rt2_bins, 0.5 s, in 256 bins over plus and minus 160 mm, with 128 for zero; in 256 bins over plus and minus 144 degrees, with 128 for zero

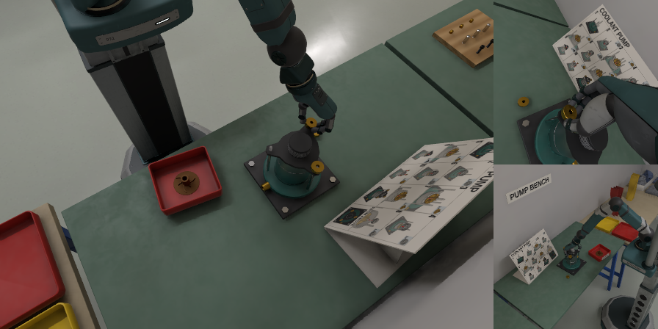R 524 323 176, -11 -7 -99, 83 54 -13, 21, tips 15 30 124, 24 68 126, 6 64 125. Base. Camera 841 -34 837, -39 22 -89, 48 88 0

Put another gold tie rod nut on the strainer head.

0 129 128 124 131 123 128 236 127 118 131 129 136 130 128 130 129 128 128 128
